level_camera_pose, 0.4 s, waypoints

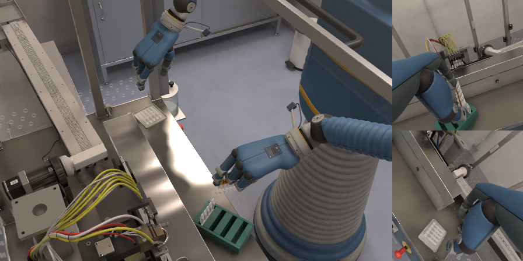R -163 940 1191, -18 97 18, -67 2 -74, 58, tips 26 17 198, 26 132 200, 11 70 119, -19 64 106. L 108 966 737, -43 90 8, 82 35 46, 49, tips 25 -23 198, 26 -123 200, 11 -72 101, -19 -69 90. Camera 1155, 0 72 70, 100 0 0
R459735548482597518433502426058t500500500i500500500m500500500r500500500 L527742434457590508582535546049t500500500i500500500m500500500r500500500

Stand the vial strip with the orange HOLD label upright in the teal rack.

Ri500501500 L536749414454585526561509579033t501486498i502513499
